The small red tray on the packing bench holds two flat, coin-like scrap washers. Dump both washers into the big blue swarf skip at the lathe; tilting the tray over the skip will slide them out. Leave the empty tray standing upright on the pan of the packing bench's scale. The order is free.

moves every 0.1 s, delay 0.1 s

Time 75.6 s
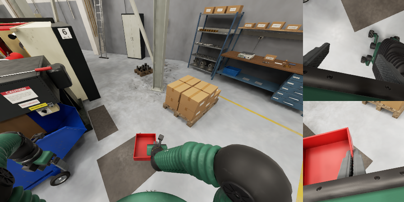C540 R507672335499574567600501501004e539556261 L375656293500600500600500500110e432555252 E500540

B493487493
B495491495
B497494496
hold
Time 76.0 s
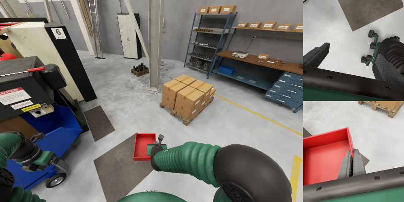C540 R507672335499574567600501501004e539556262 L375656293500600500600500500110e432555252 E500540

B501499500
B504499499
B507497497
B511495496
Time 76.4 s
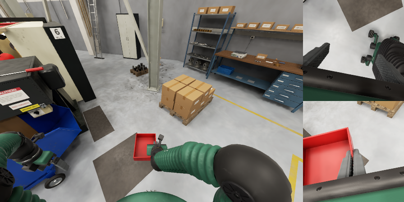C540 R507672336499574567600501501004e540556262 L375657293500600500600500500110e433555252 E500540

B514494494
B517493493
B520492492
B524490491
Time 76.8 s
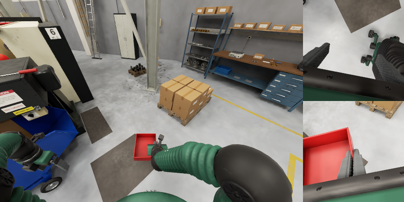C540 R508672335499574567600501501004e541556262 L376657293500600500600500500110e434555252 E500540

B527489489
B529488488
B532487487
B535485486
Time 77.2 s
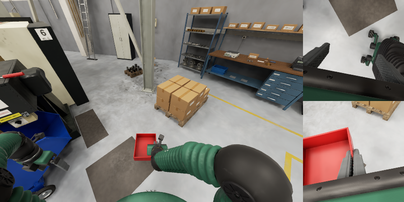C540 R508672335499574567600501500004e541556261 L376657293500600500600500500110e434555251 E500540

B538484485
B541483484
B543482482
B545481481
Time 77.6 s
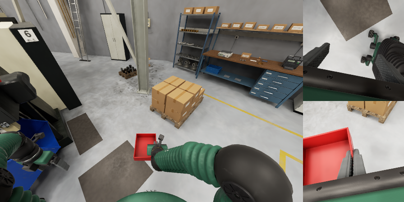C540 R508672336499574567600501501004e541556262 L376657293500600500600500500110e434555252 E500540

B548480481
B550478480
B552477479
B555477478
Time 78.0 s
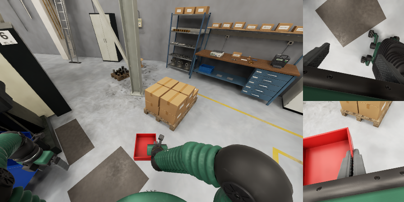C540 R508672335499574567600501500004e541556261 L376657293500600500600500500110e434555252 E500540

B557476477
B558475476
B559474476
B562474475
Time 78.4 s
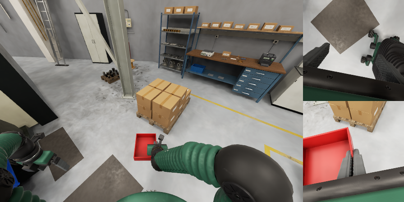C540 R508672335499574567600501500004e541556261 L376657293500600500600500500110e434555251 E500540

B564475475
B565474474
B565473473
B566471473
